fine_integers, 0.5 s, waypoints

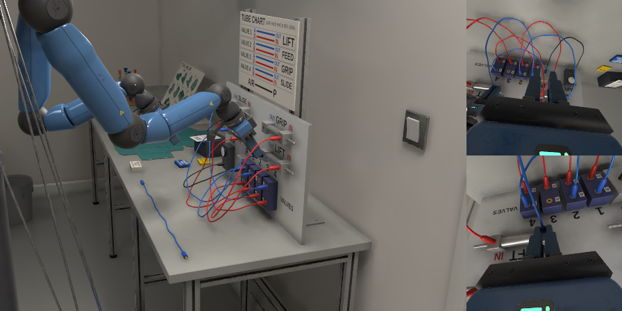R 669 -24 217, 57 -1 -82, 0 100 -1, 11. L 451 155 228, 58 0 -82, 0 100 0, 18. Base. Camera 30 -1515 734, 34 89 -31, 94 -35 2
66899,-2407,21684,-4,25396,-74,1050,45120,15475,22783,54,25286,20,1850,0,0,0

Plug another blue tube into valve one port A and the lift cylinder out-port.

67230,-2309,21748,18,25281,-4,0,45621,15559,22527,50,25315,15,1850,-8,0,-1
